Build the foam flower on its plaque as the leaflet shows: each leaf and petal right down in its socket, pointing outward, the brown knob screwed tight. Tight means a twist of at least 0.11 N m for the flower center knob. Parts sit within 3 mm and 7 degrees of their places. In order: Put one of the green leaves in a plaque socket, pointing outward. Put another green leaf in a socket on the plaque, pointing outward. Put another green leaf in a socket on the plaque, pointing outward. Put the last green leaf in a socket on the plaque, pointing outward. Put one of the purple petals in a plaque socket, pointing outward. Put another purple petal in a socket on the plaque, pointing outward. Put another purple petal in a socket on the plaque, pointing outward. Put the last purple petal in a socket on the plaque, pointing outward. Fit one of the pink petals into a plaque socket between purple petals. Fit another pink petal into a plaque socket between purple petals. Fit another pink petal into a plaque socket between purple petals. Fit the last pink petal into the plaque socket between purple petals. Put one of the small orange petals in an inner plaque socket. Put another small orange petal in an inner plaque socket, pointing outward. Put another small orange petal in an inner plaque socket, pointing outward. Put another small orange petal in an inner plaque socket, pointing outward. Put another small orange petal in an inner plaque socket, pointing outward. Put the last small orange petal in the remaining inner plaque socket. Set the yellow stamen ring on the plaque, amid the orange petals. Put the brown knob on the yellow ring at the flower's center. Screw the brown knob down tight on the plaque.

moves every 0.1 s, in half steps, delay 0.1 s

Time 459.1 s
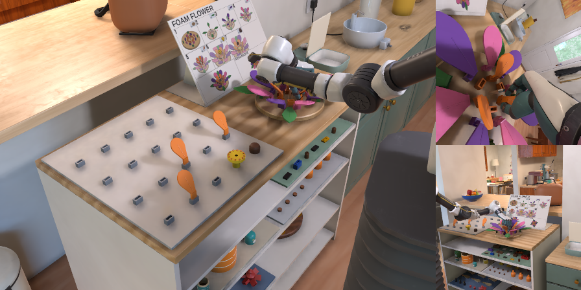C537 R563682566527596489553495585010t515529624i515563626m507545563r490543556l478542551e588635487

R500494498t499500500m500499504r500498506l500499503
R496480500t500499500m500499507r500499504l501499505
R492464501500502500500l501499504
R486446501m500501504r500500502l501499504
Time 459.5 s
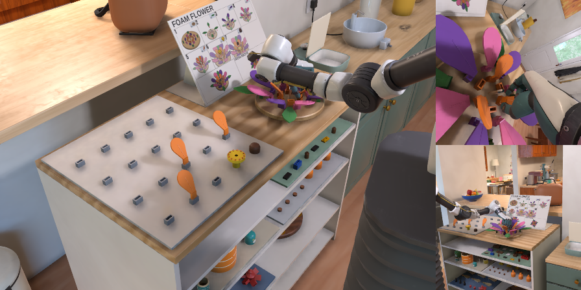C537 R562680567527596489553495585011t515529624i515565626m507544570r490540562l478540556e588634487

R478438498t501497500i500503499m500500502r500500502l500500502
R463432483502504502500t500497500m500500502r500500502l500500502
R447436465504506504500i500503500r500500502
R428442448505508508500m499500501r500500502
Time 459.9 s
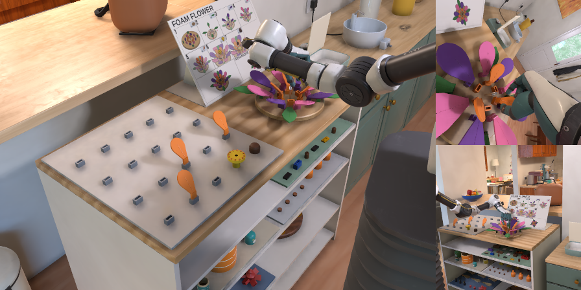C537 R558670566527596489554495584014t515526624i515567625m507544573r490540564l479539559e584631488

R415454437505510510500
R410466426505510510500m500500501r500500501
R408474420507510511500
R410482418507508513500
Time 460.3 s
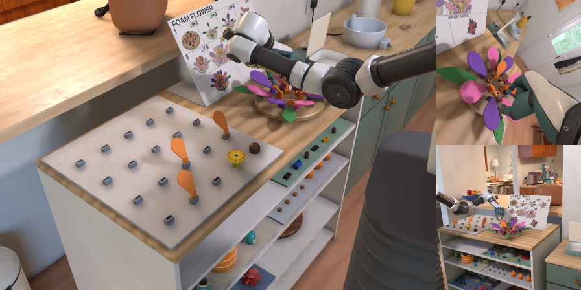C537 R539661553519598491560495580016t515526624i515568626m506544574r490540566l479539560e573628482

R412488418507506515500
R412494418507504515500
R414500419509502515500
R414510421509500515500
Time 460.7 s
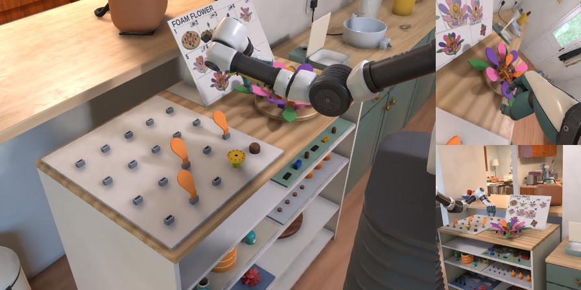C537 R521659537509599496564497577016t515525624i515568626m507544574r490540566l479539560e564627471

R418520423509500517500
R431534432507500515500
R447546443507498513500
R467554461503498508500
